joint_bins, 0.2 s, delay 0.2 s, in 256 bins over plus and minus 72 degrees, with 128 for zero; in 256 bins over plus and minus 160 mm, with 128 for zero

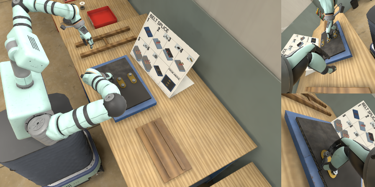R joints 121 46 -98 127 76 -72 115, 444 13 897, 2 1 -100, 89 45 2, 14, tips 14 20 91, 14 58 92, 5 37 62. L joints 119 106 -93 125 143 -63 -10, 426 247 1000, 0 -1 -100, -43 90 -1, 17, tips 13 -19 104, 13 -60 105, 5 -37 62. Torso joints 157. Base. Camera 287 -716 1887, 25 50 -83, 90 -44 0

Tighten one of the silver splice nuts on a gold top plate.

128 128 128 128 128 128 128 23 129 132 128 129 123 128 128 128 128 128 128 128 128 128 128 128 55 128 128 128 128 128 128 128 128 128 128 128 128 128
